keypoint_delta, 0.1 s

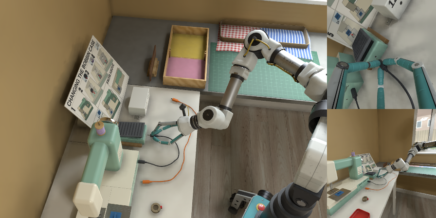R -30 1193 768, -80 59 9, 59 81 -6, 9, tips 0 -10 197, 11 4 198, -11 4 198. Base. Camera 1982, 1 79 61, 100 -1 0

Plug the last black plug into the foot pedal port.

R495499500505508500493492501t500500500i494499498m506499498 B500500500
